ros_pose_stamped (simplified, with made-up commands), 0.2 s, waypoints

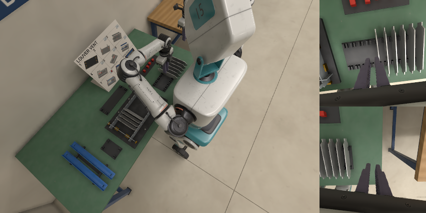R 399 -371 152, 0 0 -100, -8 -100 1, 14. L 369 -97 95, 0 -1 -100, 10 -100 1, 13. Base. Camera -31 382 929, 29 -26 -92, -78 -62 -7
right_pose: {position: {x: 0.3988, y: -0.3707, z: 0.1524}, orientation: {x: 0.999, y: -0.038, z: -0.002, w: 0.003}}
right_gripper: {position: 0.0142}
left_pose: {position: {x: 0.3691, y: -0.0974, z: 0.0953}, orientation: {x: 0.999, y: 0.048, z: -0.001, w: 0.003}}
left_gripper: {position: 0.0132}
base: {forward: 0.0000, left: 0.0000, turn_left: 0.000}

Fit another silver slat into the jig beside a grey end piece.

right_pose: {position: {x: 0.3995, y: -0.3700, z: 0.1520}, orientation: {x: 0.999, y: -0.038, z: -0.002, w: 0.002}}
left_pose: {position: {x: 0.3717, y: -0.1180, z: 0.0703}, orientation: {x: 0.999, y: 0.048, z: 0.000, w: 0.000}}
